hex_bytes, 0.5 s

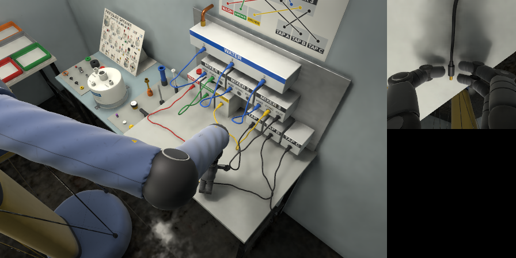R -15 1141 559, -12 99 1, -13 0 -99, 24, tips 0 -24 158, 15 23 160, -15 23 161. Base. Camera 1961, -5 80 60, 100 6 0

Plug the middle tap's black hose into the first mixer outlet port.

8107F8834800800800D6D800800800800800800800800800800800800
